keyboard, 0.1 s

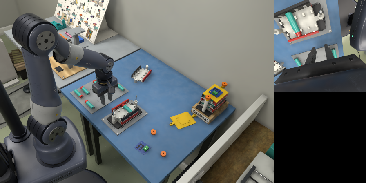R -114 806 762, 1 100 0, -73 1 -68, 31. Base. Camera 878, 3 70 72, 100 -4 0

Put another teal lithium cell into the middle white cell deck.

> a22 f7 w6
